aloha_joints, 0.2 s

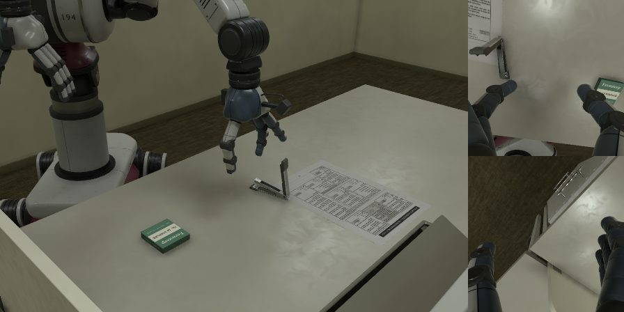R joints 151 -9 51 82 -31 -65 -30, 524 87 1002, 0 0 -100, 0 100 0, 126, tips 0 -75 145, 23 74 147, 0 74 147, -23 74 147. L joints 144 13 -33 85 25 -44 95, 580 521 885, 5 4 -100, 80 -60 2, 76, tips 0 50 145, 23 -102 130, 0 -44 147, -23 -102 129. Torso joints 139. Camera 1430 494 1322, -89 0 -46, 0 100 1
[2.510, 0.221, -0.577, 1.485, 0.441, -0.773, 1.656, 0.61, 0.000, 0.050, 0.145, 0.023, -0.102, 0.130, 0.000, -0.044, 0.147, -0.023, -0.102, 0.129, 2.630, -0.162, 0.888, 1.437, -0.537, -1.127, -0.531, 1.00, 0.000, -0.075, 0.145, 0.023, 0.074, 0.147, 0.000, 0.074, 0.147, -0.023, 0.074, 0.147, 0.139]

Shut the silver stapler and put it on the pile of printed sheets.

[2.495, 0.290, -0.640, 1.432, 0.411, -0.840, 1.643, 0.61, 0.000, 0.048, 0.145, 0.023, -0.103, 0.128, 0.000, -0.045, 0.147, -0.023, -0.102, 0.129, 2.629, -0.164, 0.887, 1.435, -0.537, -1.129, -0.532, 1.00, 0.000, -0.075, 0.145, 0.023, 0.074, 0.147, 0.000, 0.074, 0.147, -0.023, 0.074, 0.147, 0.139]
